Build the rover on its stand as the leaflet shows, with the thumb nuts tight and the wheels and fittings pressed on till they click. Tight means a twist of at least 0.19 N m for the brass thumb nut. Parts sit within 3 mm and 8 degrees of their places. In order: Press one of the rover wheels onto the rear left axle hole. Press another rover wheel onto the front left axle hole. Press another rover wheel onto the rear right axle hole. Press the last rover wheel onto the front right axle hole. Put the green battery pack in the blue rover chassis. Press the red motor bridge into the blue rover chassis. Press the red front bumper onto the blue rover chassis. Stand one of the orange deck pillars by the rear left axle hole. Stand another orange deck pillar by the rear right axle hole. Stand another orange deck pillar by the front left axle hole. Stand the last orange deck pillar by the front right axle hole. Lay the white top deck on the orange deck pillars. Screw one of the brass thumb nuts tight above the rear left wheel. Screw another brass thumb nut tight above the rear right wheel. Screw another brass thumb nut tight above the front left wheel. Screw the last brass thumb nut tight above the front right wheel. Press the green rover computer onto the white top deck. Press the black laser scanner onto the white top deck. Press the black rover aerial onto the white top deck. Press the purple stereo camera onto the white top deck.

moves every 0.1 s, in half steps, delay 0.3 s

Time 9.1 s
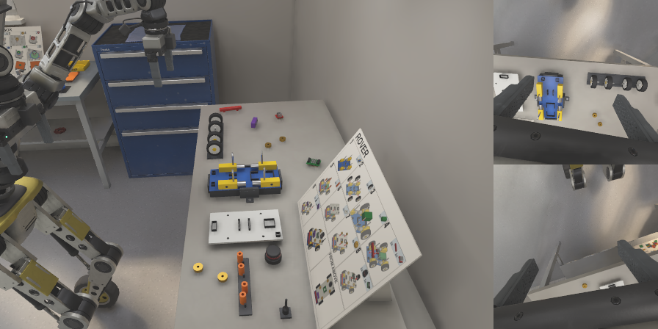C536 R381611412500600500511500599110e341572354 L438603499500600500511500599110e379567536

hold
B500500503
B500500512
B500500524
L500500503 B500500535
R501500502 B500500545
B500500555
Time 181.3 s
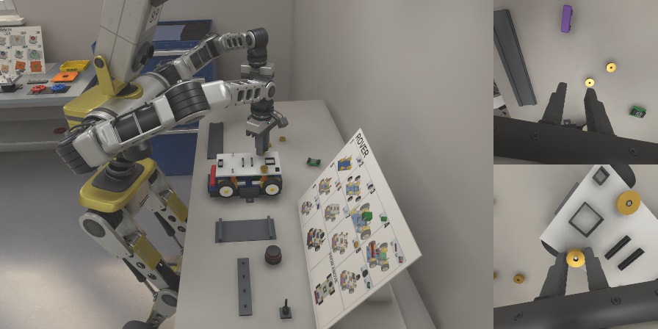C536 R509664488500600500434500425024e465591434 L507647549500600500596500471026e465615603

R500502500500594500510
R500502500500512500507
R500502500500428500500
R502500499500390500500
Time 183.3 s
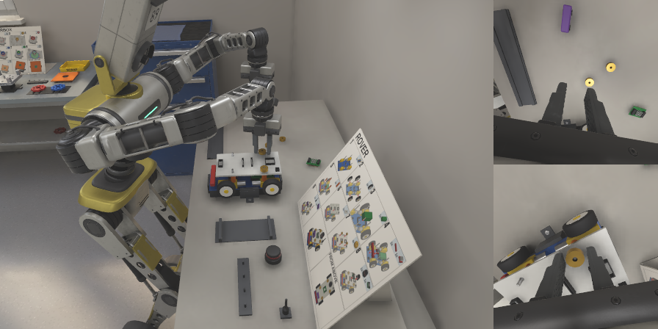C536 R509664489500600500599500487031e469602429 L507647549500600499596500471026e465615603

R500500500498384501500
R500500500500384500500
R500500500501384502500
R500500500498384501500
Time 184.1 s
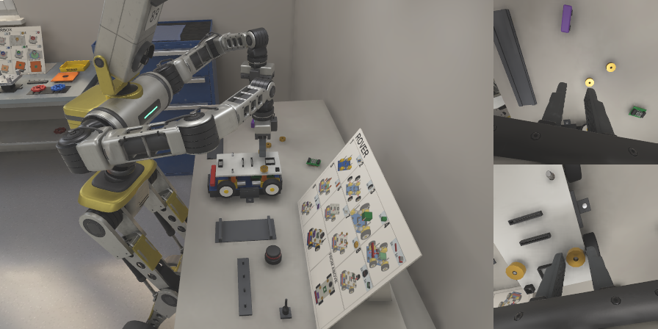C536 R509665489500600499480501598031e470608428 L507647549500600499596500471026e465615603

R500500500500572500500
R500500500500610500500
R500500500500616500500
R500500500500616500500
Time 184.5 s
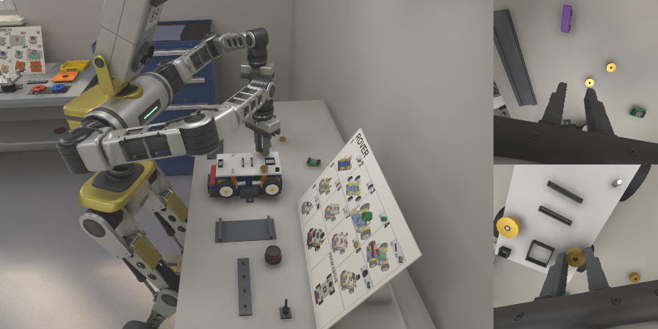C536 R509665489500600500446500584024e470608428 L507647549500600499596500471026e465615603

R500500500500616500500
R500500500500618500500
R500500500500618500500e497484503
R500500500499616498500
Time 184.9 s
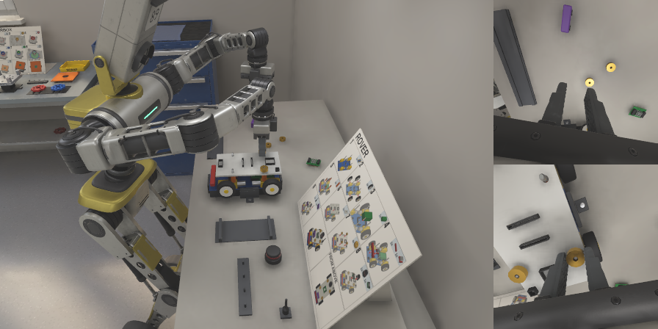C536 R509665488500600500531500595024e470607428 L507647549500600500596500471026e465615603

R501500502499616498500
R501500502500616500500
R501500502502616499500
R501500502500616497500
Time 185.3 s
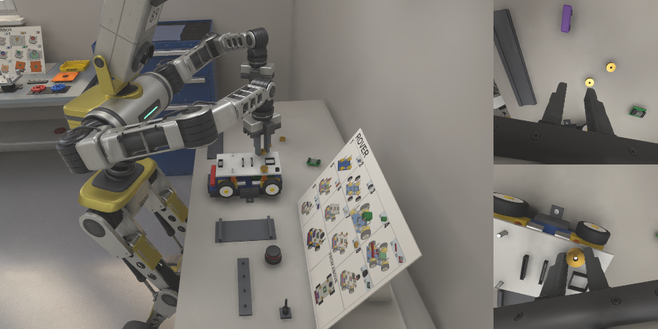C536 R509665488500600499589500545024e469604429 L507647549500600500596500471026e465615603

R501500502500616497500e495480507
R501500502499616498500
R501500502499616498500
R503500500500618497500
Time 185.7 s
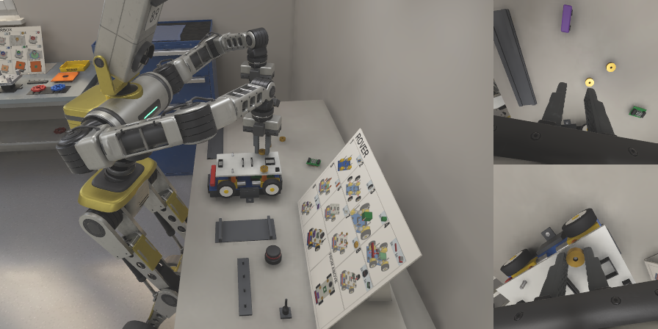C536 R509665488500600500586500449024e468600430 L507647549500600500596500471026e465615603

R503500500500618497500
R503500500499616498500
R503500500500616500500e493478513
R503502500500616500500
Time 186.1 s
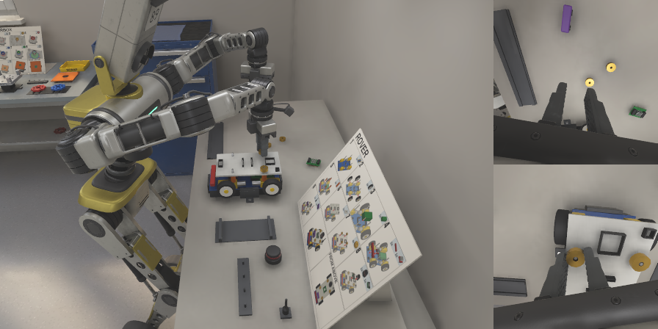C536 R509665489500600500514500401024e467597431 L507647549500600500596500471026e465615603

R503502500499616498500
R502502499499616498500
R502502499499616498500
R502502499499616498500
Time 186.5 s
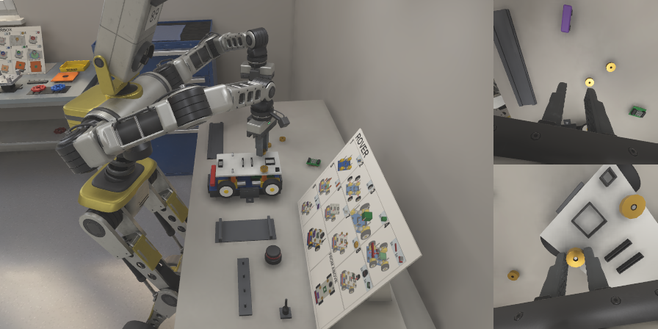C536 R509665489499600500440500420024e466593433 L507647549500600499596500471026e465615603

R502502499500610500500
R502502499500568500500
R502500499499522498500
hold
